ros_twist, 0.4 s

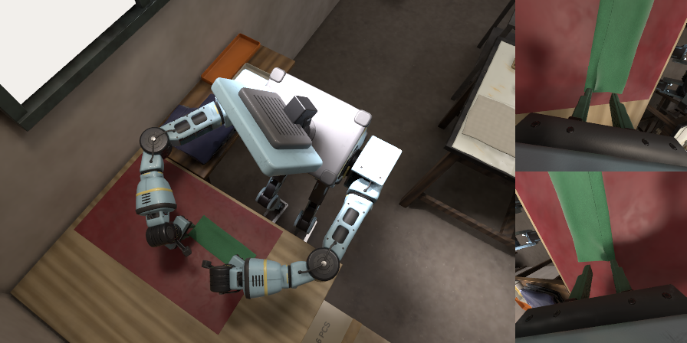R 508 -210 56, -42 2 -91, 91 -4 -42, 33. L 516 31 55, -39 1 -92, -92 4 39, 33. Base. Camera 684 223 1364, -36 -24 -90, -55 83 0

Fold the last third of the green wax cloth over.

right_twist: {linear: {x: 0.001, y: -0.001, z: 0.002}, angular: {x: -0.01, y: -0.05, z: 0.00}}
right_gripper: {position: 0.033}
left_twist: {linear: {x: 0.003, y: -0.002, z: 0.001}, angular: {x: 0.01, y: -0.03, z: 0.00}}
left_gripper: {position: 0.033}
cmd_vel: {linear: {x: 0.000, y: 0.000}, angular: {z: 0.000}}
